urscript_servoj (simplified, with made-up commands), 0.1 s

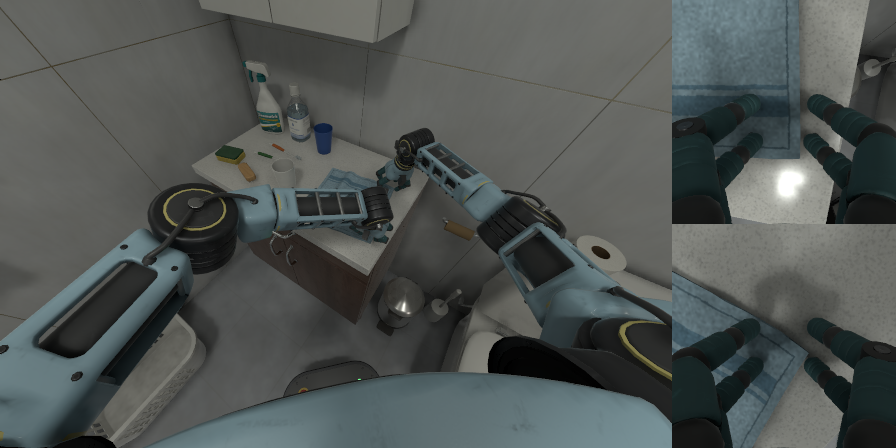R joints 57 33 -52 56 -127 69 -66, 661 -310 883, 35 2 -94, -13 -99 -7, 36, tips 19 -26 131, 19 26 131, -19 25 130, -19 -26 131. L joints 85 -18 -113 62 -107 55 -37, 482 -190 884, 36 -19 -91, -59 -80 -6, 36, tips 19 26 131, 19 -26 131, -19 -26 131, -19 25 131. Torso joints 738. Camera 125 -16 1430, 59 -11 -80, -19 -98 0
right: servoj([1.0021, 0.5741, -0.9151, 0.9830, -2.2104, 1.2086, -1.1549])
right: rq_move(174)
right: set_thumb([0.019, -0.026, 0.131])
right: set_index([0.019, 0.026, 0.131])
right: set_middle([-0.019, 0.025, 0.130])
right: set_ring([-0.019, -0.026, 0.131])
left: servoj([1.4819, -0.3070, -1.9724, 1.0824, -1.8675, 0.9637, -0.6417])
left: rq_move(174)
left: set_thumb([0.019, 0.026, 0.131])
left: set_index([0.019, -0.026, 0.131])
left: set_middle([-0.019, -0.026, 0.131])
left: set_ring([-0.019, 0.025, 0.131])
set_torso([0.738])

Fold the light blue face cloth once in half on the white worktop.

right: servoj([1.0002, 0.5690, -0.9147, 0.9716, -2.2078, 1.2005, -1.1592])
right: rq_move(199)
right: set_thumb([0.019, -0.021, 0.131])
right: set_index([0.019, 0.020, 0.131])
right: set_middle([-0.019, 0.021, 0.132])
right: set_ring([-0.019, -0.020, 0.131])
left: servoj([1.4772, -0.3113, -1.9783, 1.0743, -1.8700, 0.9630, -0.6457])
left: rq_move(197)
left: set_thumb([0.019, 0.020, 0.131])
left: set_index([0.019, -0.021, 0.131])
left: set_middle([-0.019, -0.021, 0.131])
left: set_ring([-0.019, 0.021, 0.131])
